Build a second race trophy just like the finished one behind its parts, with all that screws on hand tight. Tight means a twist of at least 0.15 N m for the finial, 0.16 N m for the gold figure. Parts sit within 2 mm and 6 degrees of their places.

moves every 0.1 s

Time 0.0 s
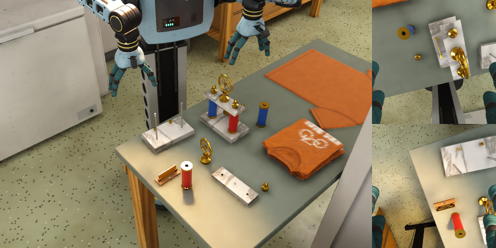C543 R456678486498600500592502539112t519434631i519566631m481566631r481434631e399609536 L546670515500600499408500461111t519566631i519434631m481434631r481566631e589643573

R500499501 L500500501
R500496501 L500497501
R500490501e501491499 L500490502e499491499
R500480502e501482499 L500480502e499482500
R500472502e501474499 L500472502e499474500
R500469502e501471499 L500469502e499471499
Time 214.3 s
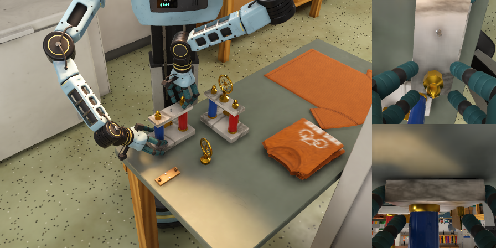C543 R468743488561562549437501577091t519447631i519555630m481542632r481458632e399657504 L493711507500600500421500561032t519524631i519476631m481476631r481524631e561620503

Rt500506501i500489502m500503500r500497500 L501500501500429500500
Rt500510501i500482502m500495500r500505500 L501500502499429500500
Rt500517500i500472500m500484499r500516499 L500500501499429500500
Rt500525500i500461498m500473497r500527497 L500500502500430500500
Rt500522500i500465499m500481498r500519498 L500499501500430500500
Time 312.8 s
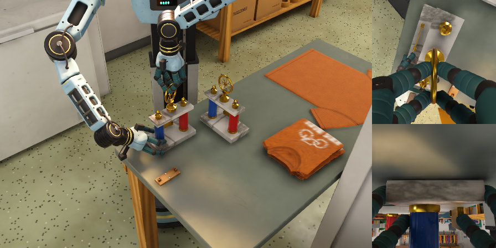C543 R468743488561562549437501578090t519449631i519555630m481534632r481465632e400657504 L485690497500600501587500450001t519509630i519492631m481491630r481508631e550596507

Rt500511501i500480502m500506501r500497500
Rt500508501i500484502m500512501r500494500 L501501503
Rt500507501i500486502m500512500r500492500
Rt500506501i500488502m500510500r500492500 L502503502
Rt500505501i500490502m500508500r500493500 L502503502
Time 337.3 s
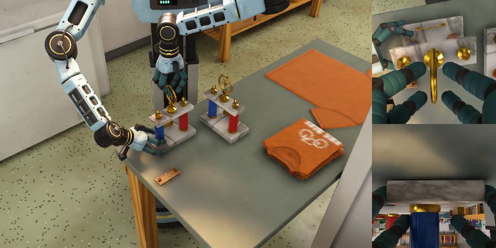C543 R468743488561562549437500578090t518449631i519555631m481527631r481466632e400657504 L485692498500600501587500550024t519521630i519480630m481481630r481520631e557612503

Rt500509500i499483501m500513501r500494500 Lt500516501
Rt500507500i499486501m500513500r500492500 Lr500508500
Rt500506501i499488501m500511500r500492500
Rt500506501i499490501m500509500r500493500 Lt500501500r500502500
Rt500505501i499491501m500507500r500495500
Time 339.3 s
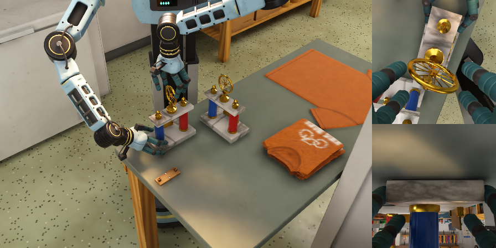C543 R468743488561562549437501578090t518448631i519555631m481540632r481461632e400657504 L484692498500600500413500550057t519537631i519464631m481463631r481537631e556609504

Ri499463498r500521497 L500499501499431500500
Rt500517500i499471500m500495499r500507499 L501499501500433500500
Rt500512501i499477501m500510502r500499500 L501499502500437500500
Rt500509501i499481502m500516502r500494500 L501499502500448500500
Rt500507501i499485502m500516501r500492500 L501499502500467500500
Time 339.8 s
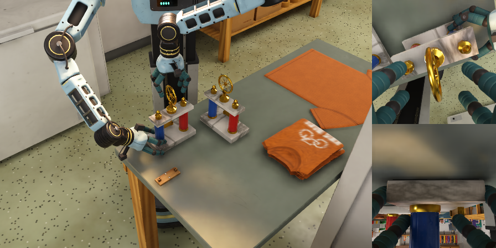C543 R468743488561562549437501578090t518449631i519555630m481531632r481464632e400657504 L484692497500600500407500463057t519537631i519464631m481463631r481537631e555607504

Rt500506501i498487502m500512500r500492500
Rt500505501i498489501m500509500r500493500 L501500501
Ri499491501m500507500r500494500 Lt500489500i500510500m500510500r500489500
Rt500508501i499486502m500501500r500501500 Lt500495499i500507499m500507499r500493499
Rt500513501i499479501m500492500r500509500 Lt500497500i500503500m500503500r500497500
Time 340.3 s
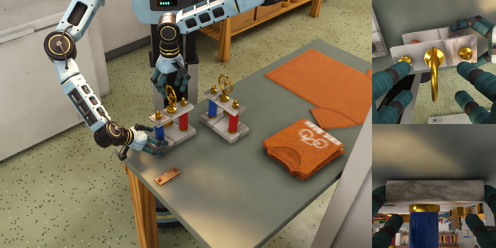C543 R468743488561562549437501578091t518448631i519555630m481545632r481456632e400657504 L483692497500600500413500450045t519530631i519469631m481469631r481531631e555607504

Rt500520500i499468500m500480499r500520499 Lt500496500i500505500m500505500r500495500
Rt500524500i499461498m500475497r500525497 Lt500495500i500507500m500508499r500492499
Rt500519500i499469500m500487499r500512499 Lt500487497i500519496m500519495r500481495
Rt500514501i499476501m500503501r500501500 Lt500498500i500503500m500503500r500497500
Rt500510501i499480502m500514502r500495500 Li500497501m500496501r500504501
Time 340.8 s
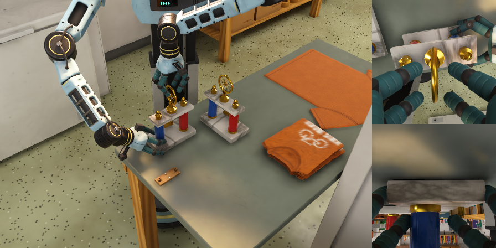C543 R468743488561562549437500578090t518449631i519555630m481525631r481466632e400657504 L484692497500600500413500450024t519522629i519481629m481482629r481518629e555607504

Rt500508501i498484502m500516501r500493500 Lt500494501i500505502m500505502r500495502
Rt501507501i498486502m500514500r500492500 Lt500489501i500510501m500510501r500491501
Rt501506501i498489502m500510500r500493500 Lt500489500r500489500
Rt500505500i499490501m500508499r500494499 Lt500496499i500506498m500506498r500494498
Rt500506501i499487502m500503500r500498500 Lt500497500i500502500m500502500r500497500
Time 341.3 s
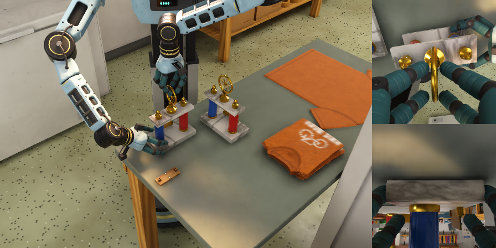C543 R468743488561562549437501578091t519448631i519555631m481544632r481457632e400657504 L484692497500600500413500450009t519513631i519487631m481487631r481513630e555607504

Rt500511501i499480501m500494500r500506500 Lt500494498i500509497m500509497r500492497
Rt500517500i499471500m500483499r500517499 Lt500487495i500518492m500518492r500482492
Rt500522500i499465499m500478498r500522498 Lt500484491i500525486m500524486r500476486
Rt500518501i499471500m500488499r500512499 L501499501499505500500t500491496i500516492m500515493r500484492
Rt500513501i499477501m500502500r500501500 L501499501499517500500t500496498i500509496m500508496r500491496
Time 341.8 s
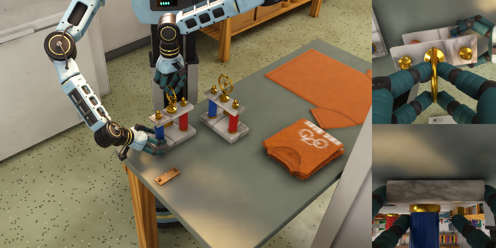C543 R468743488561562549437500578090t519449631i519555630m481527631r481466632e400657504 L483692497500600500413500451001t519509629i519491630m481492629r481510629e555607504

Rt500510501i499481501m500511501r500495500 L501499501499533500500t500495498i500511495m500510495r500489495
Rt500508501i499485502m500514501r500492500 L501499501500549500500r500488495
Rt500507501i499487501m500512500r500492500 L501499501500560500500t500492497i500513494m500512494r500486494e502504499
Rt500506501i499489502m500510500r500493500 L501499501500566500500
Rt500505501i499490502m500507500r500494500 L501499501500568500500
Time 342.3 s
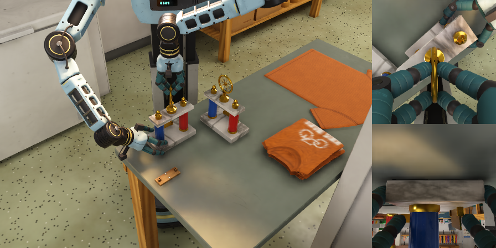C543 R468743488561562549437501578091t519448631i519555630m481542632r481458632e400657504 L484692498500600499401500512002t519509630i519491630m481492629r481510630e555608504

Rt500506501i499489502m500503500r500498500 L501499501500569500500t500493497r500487494
Rt500510501i499482501m500495500r500506500 L501499501500569500500t500494497i500512494m500511495r500488494
Rt500517500i499472500m500484499r500517499 L501499501500569500500t500495498i500511495m500510496r500489495
Rt500525499i499460497m500472496r500528496 L501499502500569500500m500509496
Rt500523500i499464499m500480498r500519498 L501499502500569501500e502503500
